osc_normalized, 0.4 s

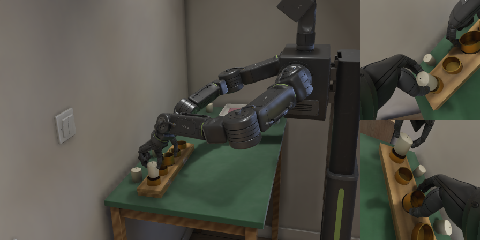R 544 187 66, 1 -2 -100, 76 65 -1, 43, tips 12 9 104, 21 63 105, 5 64 105, -9 36 47, -18 35 43. L 542 345 104, -1 -1 -100, -99 16 1, 33, tips 13 -13 104, 19 -59 105, 5 -58 105, -8 -36 47, -18 -35 43. Base. Camera -6 1525 749, 32 -88 -35, -94 -33 -5

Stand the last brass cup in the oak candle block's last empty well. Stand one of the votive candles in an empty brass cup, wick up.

[-0.009, -0.002, -0.013, 0.000, 0.000, 0.000, 0.31, 0.000, 0.000, 0.000, 0.000, 0.000, 0.000, 0.000, 0.000, 0.000, 0.000, 0.000, 0.000, 0.000, 0.000, 0.000, 0.000, 0.000, 0.000, 0.000, 0.000, 0.000, 0.54, 0.000, 0.000, 0.000, 0.000, 0.000, 0.000, 0.000, 0.000, 0.000, 0.000, 0.000, 0.000, 0.000, 0.000, 0.000, 0.000, 0.000, 0.000]
